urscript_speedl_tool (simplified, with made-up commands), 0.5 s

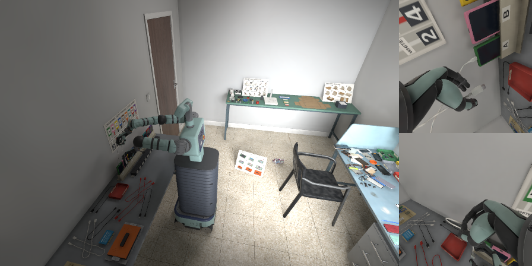R -644 955 1261, 6 70 -72, -99 11 2, 0, tips 14 34 90, 16 45 91, 5 38 54. L -649 1137 1291, -20 41 -89, 98 0 -22, 28, tips 13 -19 105, 17 -59 105, 4 -59 105. Base. Camera 2147, -1 55 83, 100 1 0

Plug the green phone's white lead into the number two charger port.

right: speedl(in_tool([0.000, 0.000, 0.000, 0.00, 0.00, 0.00]), a=5)
right: rq_move(255)
right: set_thumb([0.000, 0.000, 0.000])
right: set_index([0.000, 0.000, 0.000])
right: set_middle([0.000, 0.000, 0.000])
left: speedl(in_tool([-0.043, -0.001, -0.075, 0.00, 0.00, 0.00]), a=5)
left: rq_move(166)
left: set_thumb([0.000, 0.000, 0.000])
left: set_index([0.000, 0.000, 0.000])
left: set_middle([0.000, 0.000, 0.000])
set_base([0.000, 0.000, 0.000])
